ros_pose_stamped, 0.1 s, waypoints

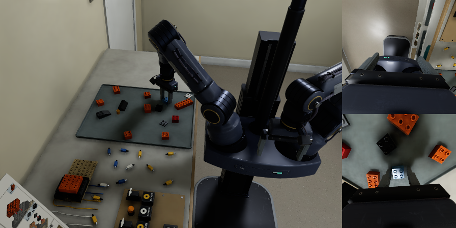R -230 -443 24, 0 0 -100, -60 -80 0, 44. L 307 -21 264, 0 0 -100, 0 -100 0, 110. Base. Camera 945 -304 906, -77 -7 -64, -12 99 4
right_pose: {position: {x: -0.2301, y: -0.4428, z: 0.0245}, orientation: {x: 0.948, y: -0.318, z: 0.002, w: 0.001}}
right_gripper: {position: 0.0436}
left_pose: {position: {x: 0.3074, y: -0.0209, z: 0.2643}, orientation: {x: -1.000, y: 0.000, z: 0.000, w: 0.001}}
left_gripper: {position: 0.1100}
base: {forward: 0.0000, left: 0.0000, turn_left: 0.000}

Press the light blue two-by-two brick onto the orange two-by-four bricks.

right_pose: {position: {x: -0.2304, y: -0.4423, z: 0.0242}, orientation: {x: 0.948, y: -0.317, z: -0.003, w: -0.002}}
right_gripper: {position: 0.0036}
left_pose: {position: {x: 0.3073, y: -0.0210, z: 0.2643}, orientation: {x: -1.000, y: 0.000, z: 0.000, w: 0.000}}
base: {forward: -0.0002, left: 0.0006, turn_left: 0.000}
